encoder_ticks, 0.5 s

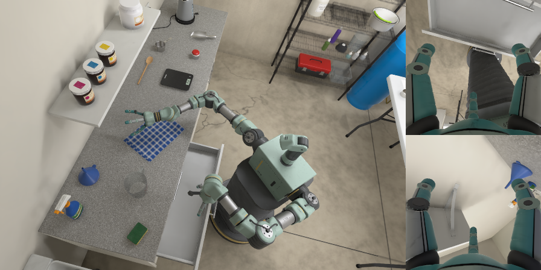R joints 38 84 -42 86 2 -18 3, 600 -678 1086, 96 -28 -7, 28 96 -2, 142, tips 0 -82 147, 71 41 147, -71 41 147. L joints 112 3 -90 86 -106 114 -45, 448 -66 1079, 0 0 -100, 0 -100 0, 142, tips 0 82 147, 71 -41 147, -71 -41 147. Torso joints 334. Camera 765 154 2348, -34 -38 -86, -84 53 10
2485,3006,1572,3025,2073,1839,2079,142,0,-82,147,71,41,147,-71,41,147,3317,2087,1025,3022,840,3341,1541,142,0,82,147,71,-41,147,-71,-41,147,334

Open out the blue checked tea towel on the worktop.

2619,2870,1430,2993,2398,1416,1809,142,0,-82,147,71,41,147,-71,41,147,3317,2085,1025,3020,841,3341,1540,142,0,82,147,71,-41,147,-71,-41,147,334
